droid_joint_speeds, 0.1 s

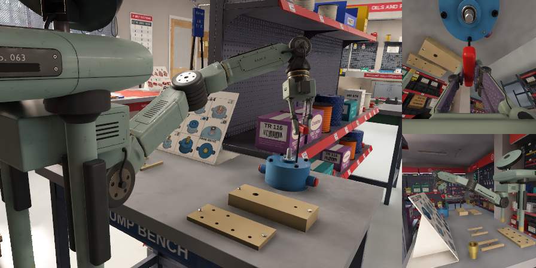R joints -9 119 91 48 -135 -109 87, 749 -248 201, -27 -25 -93, 68 -73 0, 17. Torso joints 593. Base. Camera -161 -561 399, 78 58 -24, 61 -79 3

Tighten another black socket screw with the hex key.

[-0.25, 0.00, -0.17, 0.34, -0.01, 0.32, -0.80, 1.00, 0.001, 0.000, 0.000, 0.00]
